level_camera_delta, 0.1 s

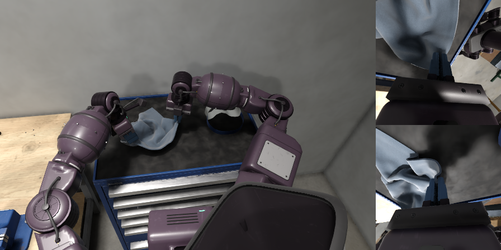R -20 713 731, -8 100 5, 98 9 -15, 4. L -184 696 603, 36 93 -2, 42 -18 -89, 4. Camera 805, 2 72 69, 100 -3 0

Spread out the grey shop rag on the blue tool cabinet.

R503461509505495504496 L520456501490479495496
